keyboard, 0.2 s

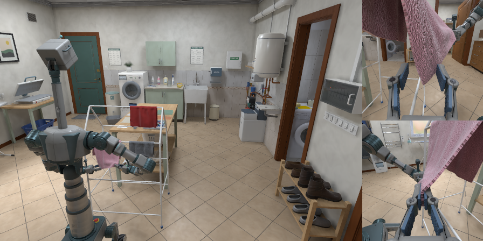R -555 941 1543, -91 1 41, 41 0 91, 3. L -743 1025 1656, 98 -21 1, 1 1 -100, 55. Base. Camera 1711, 0 32 95, 100 0 0

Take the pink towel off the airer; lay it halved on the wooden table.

R> x3 L> x39
